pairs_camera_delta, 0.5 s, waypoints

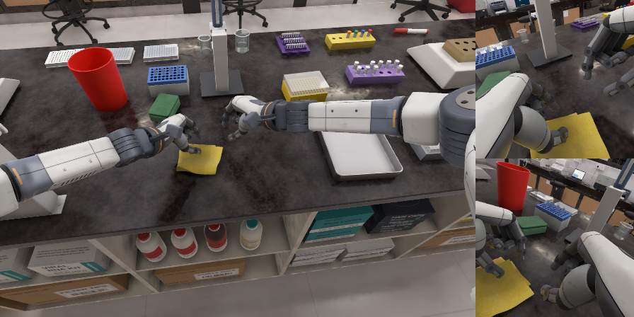R -23 -76 672, -47 48 74, -42 -86 29, 14, tips 15 26 125, 15 67 126, 6 43 75, -10 40 66, -22 39 60. L -105 -41 687, 51 39 77, 0 89 -45, 16, tips 15 -25 124, 15 -69 125, 6 -44 74, -10 -40 66, -22 -40 58. Camera 564, 0 -60 -80

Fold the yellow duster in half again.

R: position x=+15 y=+8 z=-8 rotation rx=-2.6 ry=+7.2 rz=+1.6 thumb thumb_x=+0 thumb_y=+0 thumb_z=+0 index index_x=+0 index_y=+0 index_z=+0 middle middle_x=+0 middle_y=+0 middle_z=+0 ring ring_x=+0 ring_y=+0 ring_z=+0 little little_x=+0 little_y=+0 little_z=+0 | L: position x=-28 y=-28 z=-23 grip=+1 thumb thumb_x=+0 thumb_y=+0 thumb_z=+0 index index_x=+0 index_y=-1 index_z=+0 middle middle_x=+0 middle_y=+0 middle_z=-1 ring ring_x=+0 ring_y=+1 ring_z=+0 little little_x=+1 little_y=+1 little_z=+2
